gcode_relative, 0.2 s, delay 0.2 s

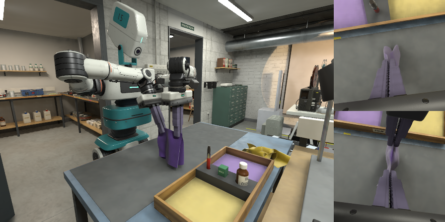R 417 -69 142, 47 0 -88, 0 -100 0, 3. L 501 -68 149, 1 0 -100, -1 -100 0, 3. Base. Camera 892 -532 364, -68 70 -20, 72 70 -1

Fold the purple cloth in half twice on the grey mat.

T1 G91 G1 X0.0 Y0.0 Z0.0 A0.0 B0.0 C0.0 S4.6
T2 G91 G1 X0.0 Y0.0 Z0.0 A-0.1 B0.1 C0.0 S3.8
